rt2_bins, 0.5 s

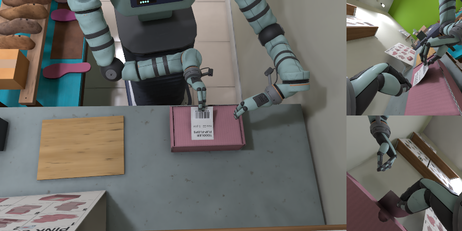R 467 81 119, 90 -8 -42, 42 -4 91, 0, tips 13 34 104, 16 41 104, 4 42 103. L 522 182 153, 11 -41 -90, -25 87 -43, 0, tips 11 -40 103, 18 -39 104, 4 -40 104. Base. Camera 771 -115 981, -32 10 -94, 20 98 4

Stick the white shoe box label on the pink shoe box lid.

0 131 127 125 128 128 134 255 128 128 128 128 128 128 128 128 128 128 128 128 128 128 128 255 128 128 128 128 128 128 128 128 128 128 128 128
